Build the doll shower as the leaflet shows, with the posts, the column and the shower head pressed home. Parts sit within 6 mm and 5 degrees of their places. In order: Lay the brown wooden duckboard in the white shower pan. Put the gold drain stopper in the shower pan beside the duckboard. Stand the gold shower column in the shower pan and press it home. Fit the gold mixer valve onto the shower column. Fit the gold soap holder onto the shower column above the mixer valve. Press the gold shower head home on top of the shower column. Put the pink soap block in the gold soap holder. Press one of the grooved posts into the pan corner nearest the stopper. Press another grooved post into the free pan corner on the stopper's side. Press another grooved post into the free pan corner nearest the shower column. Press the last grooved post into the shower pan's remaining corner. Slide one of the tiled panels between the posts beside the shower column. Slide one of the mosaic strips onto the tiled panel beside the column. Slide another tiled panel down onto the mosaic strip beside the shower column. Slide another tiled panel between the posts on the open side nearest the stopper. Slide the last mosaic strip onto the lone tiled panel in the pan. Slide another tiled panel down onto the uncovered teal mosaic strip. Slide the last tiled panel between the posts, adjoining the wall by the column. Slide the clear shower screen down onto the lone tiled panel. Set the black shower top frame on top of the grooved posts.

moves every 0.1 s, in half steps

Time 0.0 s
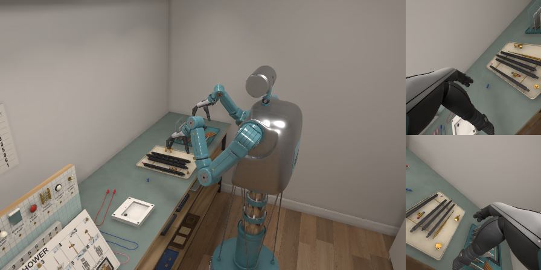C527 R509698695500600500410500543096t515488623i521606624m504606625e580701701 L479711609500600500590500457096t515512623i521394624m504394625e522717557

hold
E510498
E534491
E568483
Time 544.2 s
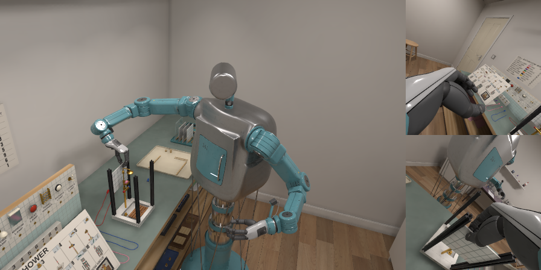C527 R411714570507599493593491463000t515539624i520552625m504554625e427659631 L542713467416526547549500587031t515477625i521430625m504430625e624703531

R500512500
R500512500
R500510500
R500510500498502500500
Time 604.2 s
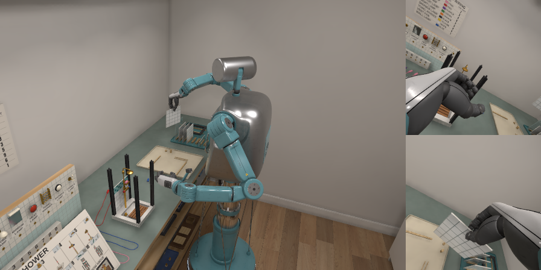C527 R463687698494600505421492561000t515541625i521555625m504555625e536640731 L469713550495526596600500506031t515477625i521430625m504430625e567703515

R460468441500508500500e430460454
R458468440500510500500
R458468440500510500500
R458468440501508503500
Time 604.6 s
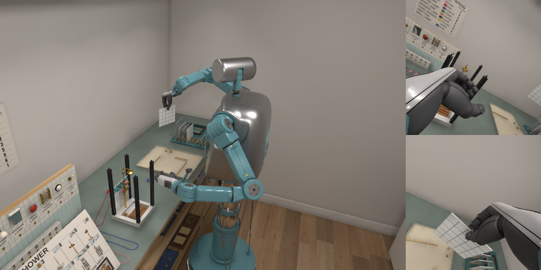C527 R454681685494600505425492566000t515541625i521555625m504555625e521633721 L469713550494526596600500506031t515477625i521430625m504430625e567704515

R458470440501508503500
R460470441500510500500
R463472447500508500500e457478442
R470476456500506500500
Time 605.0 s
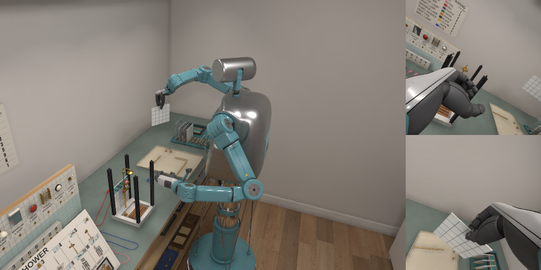C527 R445674673495600506430492571000t515541625i521555625m504555625e510630708 L469713550495526596600500506031t515477625i521430625m504430625e567704515

R480484470500504500500
R486490481499502502500
hold
R497498496
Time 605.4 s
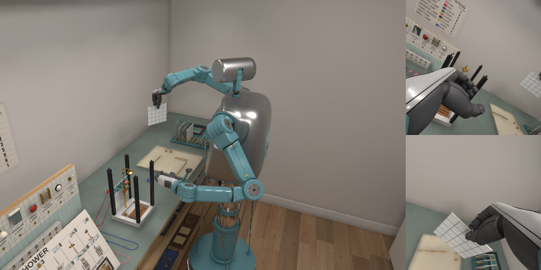C527 R441671667494600506432492573000t515541625i521555625m504555625e506628703 L469713550495526596600500506031t515477625i521430625m504430625e567704515

hold
hold
B500501501
R500500500500502500500 B502506508
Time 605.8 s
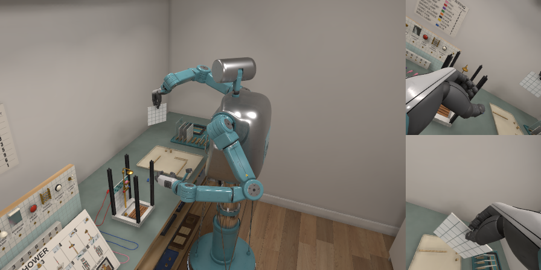C527 R441671666494600506432492573000t515541625i521555625m504555625e506628703 L469713550494526596600500506031t515477625i521430625m504430625e567704515

R500500500 B504515521
B506525536
B508534550
B510541560
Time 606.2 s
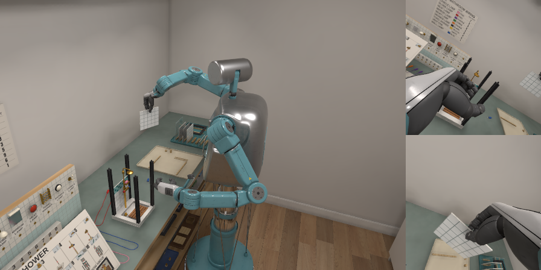C527 R429671645494600505425492566000t515541625i521555625m504555625e490628688 L469713532484526595599500516031t515477625i521430625m504430625e570704507

B510546566
B510548569
B510548569
B510545565
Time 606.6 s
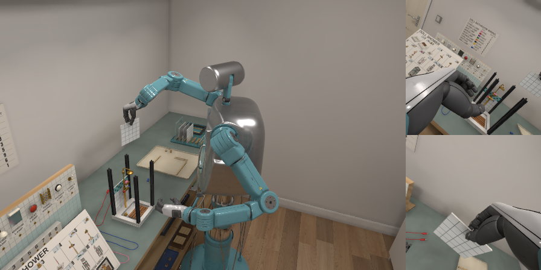C527 R413671598493600504413492549000t515541625i521555625m504555625e464628653 L476713496465526590593500537031t515477625i521430625m504430625e580704493

B509540558
B508533548
B506524535
B503514521
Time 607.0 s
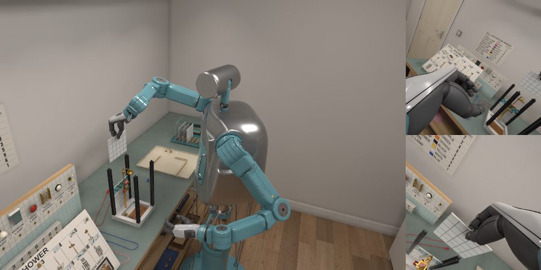C527 R407671564492600503407492536000t515541625i521555625m504555625e449628624 L484713472452526584587500550031t515477625i521430625m504430625e588704484

hold
hold
hold
hold
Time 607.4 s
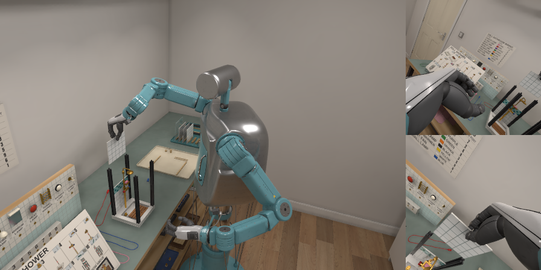C527 R407671560492600502406492534000t515541625i521555625m504555625e449628622 L486713470450526583586500551031t515477625i521430625m504430625e589704484

hold
hold
hold
hold
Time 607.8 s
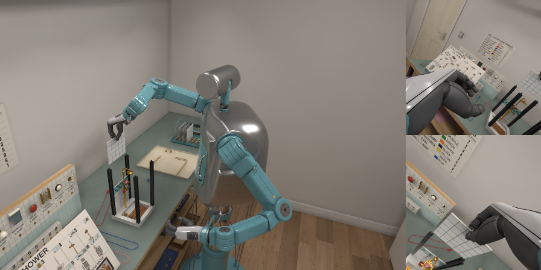C527 R407671560492600502406492534000t515541625i521555625m504555625e448628622 L486713470450526583586500552031t515477625i521430625m504430625e589704484

hold
R500502500
R501506502
R501510504500498500500
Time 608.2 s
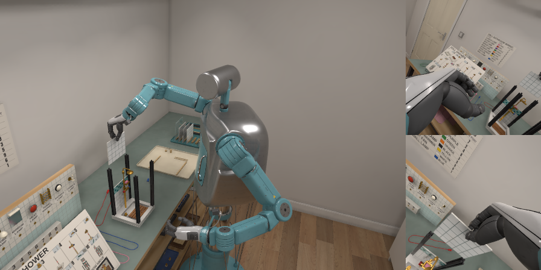C527 R407672560492600502406492534000t515541625i521555625m504555625e448629622 L486713469450526583586500552031t515477625i521430625m504430625e589704484

R501512504499498498500
R502512503
R501510502
R500510500
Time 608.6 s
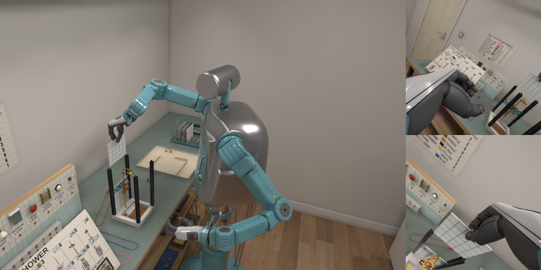C527 R408674560493600502406493533000t515541625i521555625m504555625e448630623 L486713469450526583586500552031t515477625i521430625m504430625e589704484

R500508500
R500506500
R501504502
hold
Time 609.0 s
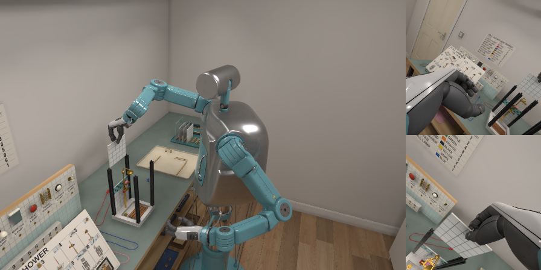C527 R408676560493600502406493533000t515541625i521555625m504555625e448631624 L486713469450526583586500552031t515477625i521430625m504430625e589704484

hold
hold
hold
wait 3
R499500498
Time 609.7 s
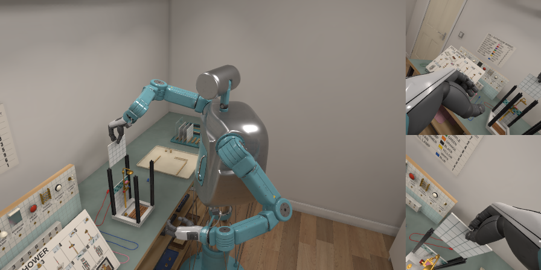C527 R408676560493600502406493533000t515541625i521555625m504555625e448631624 L486713469450526583586500552031t515477625i521430625m504430625e589704484

hold
R500502500
R500504500
R500506500
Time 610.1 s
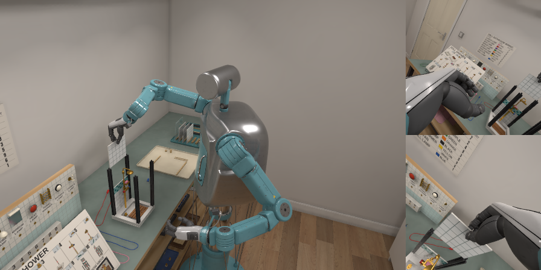C527 R408676560493600502406493533000t515541625i521555625m504555625e448631624 L486713469450526583586500552031t515477625i521430625m504430625e589704484

R500508500
R500508500
R500508500
hold
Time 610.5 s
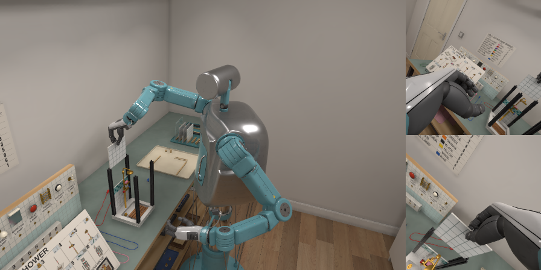C527 R408678560493600502406493533000t515541625i521555625m504555625e448632624 L486713469450526583586500552031t515477625i521430625m504430625e589704484

hold
hold
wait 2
R500504500
R500508500
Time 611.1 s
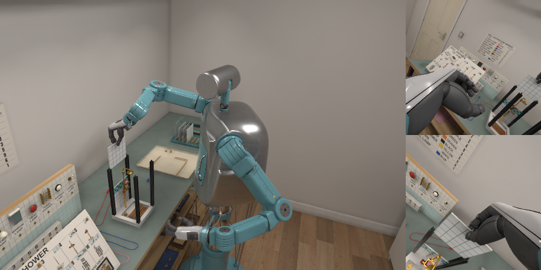C527 R408679560493600502406493533000t515541625i521555625m504555625e448632624 L486713469450526583586500552031t515477625i521430625m504430625e589704484

R500514500
R500520500
R500526500
R500532500
